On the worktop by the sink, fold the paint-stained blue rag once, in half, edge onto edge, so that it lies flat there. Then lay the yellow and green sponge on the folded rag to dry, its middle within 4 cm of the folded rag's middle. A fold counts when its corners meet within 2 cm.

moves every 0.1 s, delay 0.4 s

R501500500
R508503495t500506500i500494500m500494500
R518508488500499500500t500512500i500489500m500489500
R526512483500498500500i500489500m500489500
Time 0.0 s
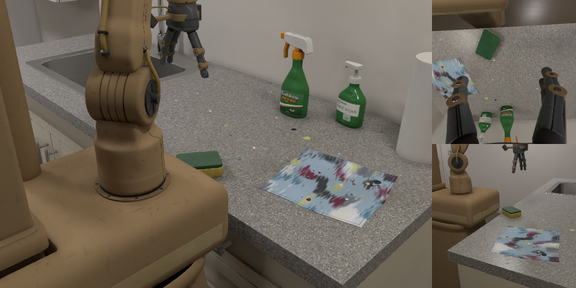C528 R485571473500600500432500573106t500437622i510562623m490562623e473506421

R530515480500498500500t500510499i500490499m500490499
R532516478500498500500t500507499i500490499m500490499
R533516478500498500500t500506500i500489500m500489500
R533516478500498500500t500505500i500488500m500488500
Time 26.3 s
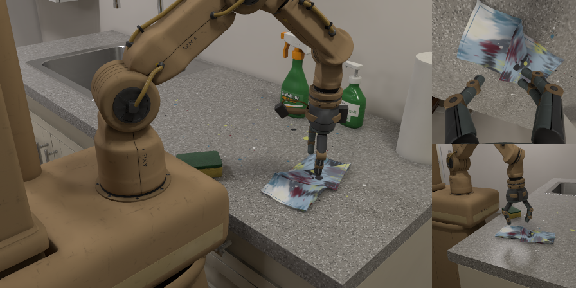C528 R552609442501600508512492599053t500463623i510532623m490528623e510524420

Rt500505500i500494500m500495500
Rt500505500i500494500m500495500
Rt500506500i500494500m500495500
Rt500506500i500494500m500495500
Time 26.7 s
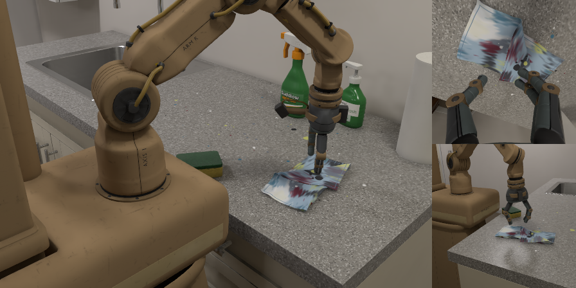C528 R552609442501600508512492599042t500468623i510527623m490522623e510524420

Rt500506500i500494500m500495500
Rt500506500i500494500m500495500
Rt500506500i500494500m500495500
Rt500506500i500494500m500495500
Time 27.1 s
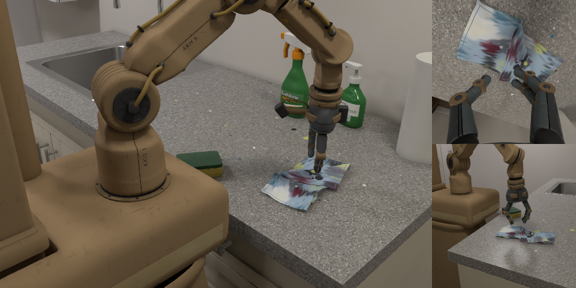C528 R552609442501600508512492599031t500473623i510520623m490517623e510524420

Rt500506500i500494500m500497500
Rt500506500
Rt500506500
Rt500504499i500497499m500497499
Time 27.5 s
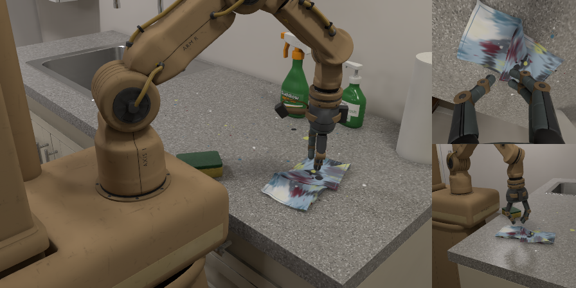C528 R552609442501600508512492599018t500480623i510514624m490512623e510524420

R501502499i500500499m500499500
R501504498501501500500t500502500
R500504498i500501500m500501500
R500504498m500501500
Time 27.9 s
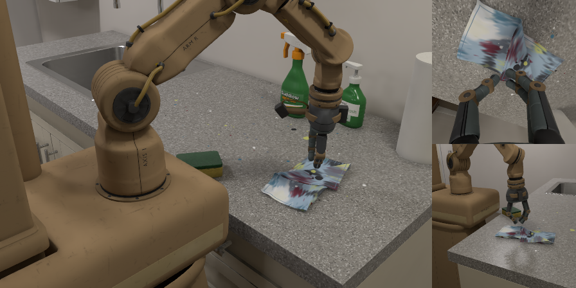C528 R552609442501600508512492599007t500487623i510509624m490509623e510524420

R501504499
R501504499
R501503498500501500500
R501504498
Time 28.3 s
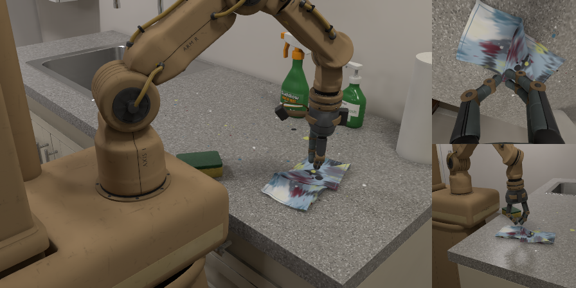C528 R552610442501600509513491599004t500490622i510508623m490508623e510525419

R501504498
R500504499
R500504499
R501504498500501500500
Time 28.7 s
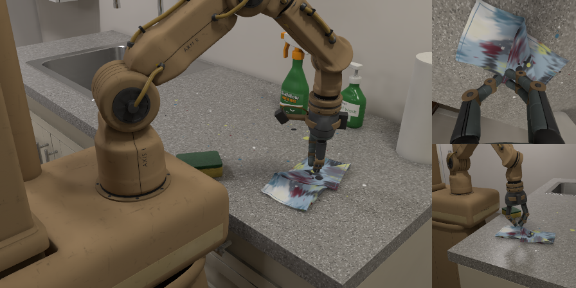C528 R552612441501600509513491599004t500491623i510508623m490508623e511525419

R501504498
R500504498
R500504498
R501504498
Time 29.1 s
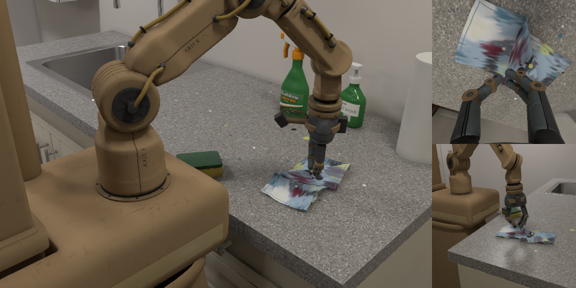C528 R552614441501600509514491599004t500491623i510508623m490508623e511526419

R501504499500501500500
R501504499
R500504499
R500505499
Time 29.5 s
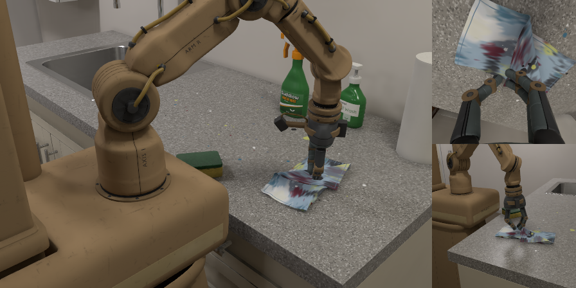C528 R552615440501600509515491598004t500491623i510508623m490508623e512527419

R501509499
R501513499
R501514499
R500513499t500497500i500503500m500503500
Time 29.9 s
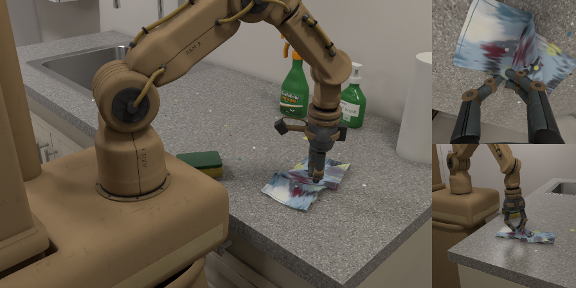C528 R552617440501600509516491598004t500491623i510508623m490508623e512527419

R501507501
R501502503
R501502504t500493500i500504500m500504500
R501502503t500494501i500503500m500503500
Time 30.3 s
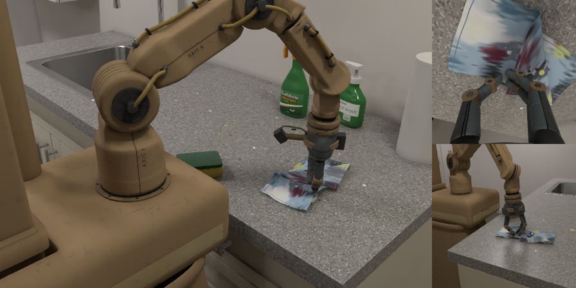C528 R552622440501600509516491598004t500491623i510508623m490508623e514530420

R501502503499500500500t500490501i500505500m500505500
R501502504i500503500m500503500
R501502504499500501500t500488501i500506500m500506500
R501502503499500501500i500503500m500503500
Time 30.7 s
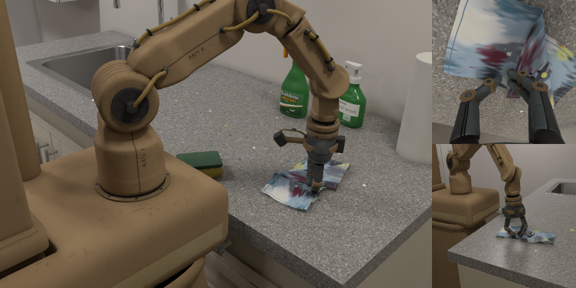C528 R552624440502600509515491598008t500489622i510511623m490511623e515531421

R501502503499500500500t500486501i500507500m500507500
R501502503499500500500i500504500m500504500
R502502503t500486501i500507500m500507500
R502502502
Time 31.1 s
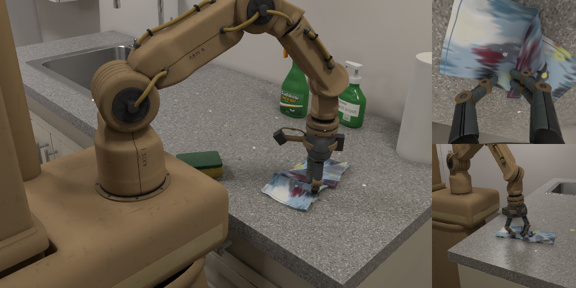C528 R552624442501600507516493599019t500483621i510516623m490516623e515532422

R501502502499500500500t500487500i500506500m500507500
R501502503i500505500
R501502503t500489500i500506500m500506500
R501501503t500491500i500506500m500506500
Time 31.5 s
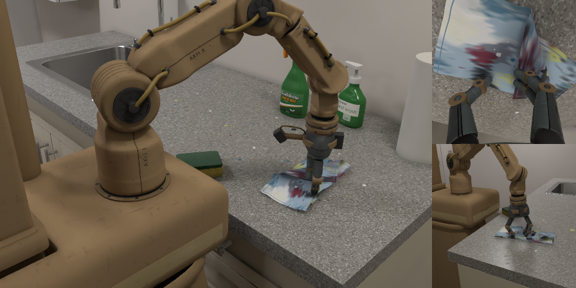C528 R552624443501600505516495599034t500473621i510522623m490521623e515533423

R501501503500500501500t500492501i500506500m500506500
R502501502t500494500i500506500m500506500
R502501502500500500500i500506500m500505500
R501501503t500496500i500506500m500506500
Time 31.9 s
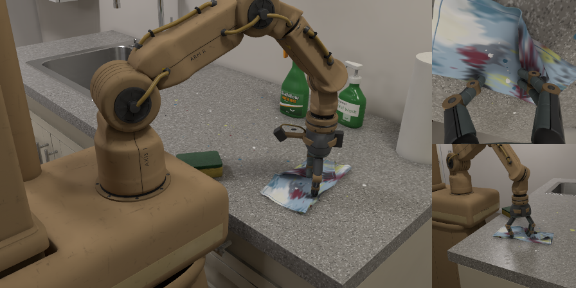C528 R552624445501600504516496599050t500463621i510528623m490528623e514534424

R501501503i500505500m500505500
R502501503t500498501i500505500m500505500
R501501503500500500500t500498501i500505500m500505500
R501501503t500500501
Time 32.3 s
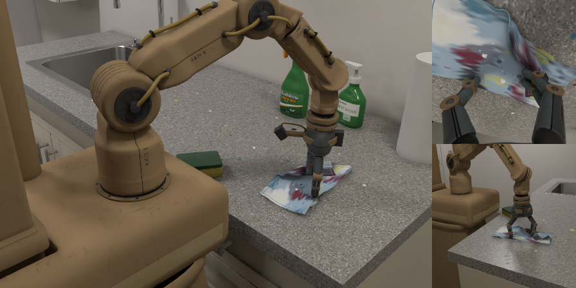C528 R553624446500600503516497599064t500456621i510534623m490534623e515535425

R501501503t500499500i500505500m500505500
R502501503t500501501i500503500m500503500
R502501504500500500500t500498500i500506500m500506500
R501501504t500502501i500503500m500503500
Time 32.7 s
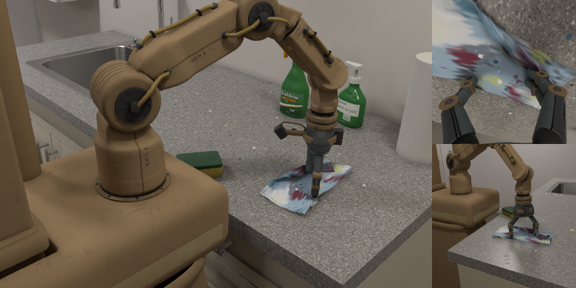C528 R553624447501600503516497599073t500452622i510539623m490539623e515535426

R501501503t500498500i500507500m500507500
R501501503t500501500i500502500m500502500
R502501503t500496500i500507500m500507500
R502501503t500500501i500502500m500502500
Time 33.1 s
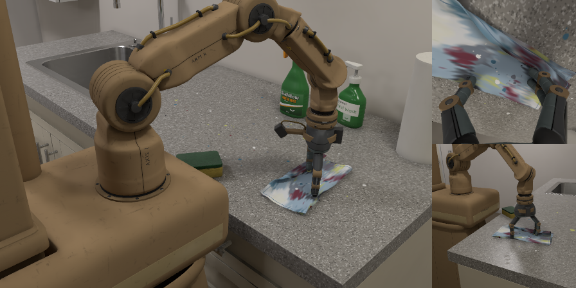C528 R553624449501600502516498599080t500449622i510544623m490544623e515536427

R501501503t500495500i500507500m500507500
R501501503t500499500i500502500m500502500
R502501503t500494500i500507500m500507500
R502501503t500498500i500502500m500502500
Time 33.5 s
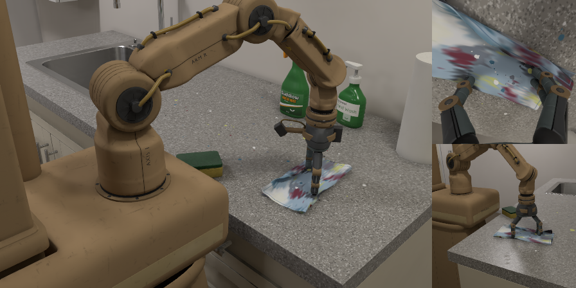C528 R553624450501600502516498599087t500447622i510549623m490549623e515537427

R501501503500500500500t500494500i500507500m500507500
R501501503t500499500i500502500m500501500
Rt500497501i500506500m500506500
R501501501t500500501i500505500
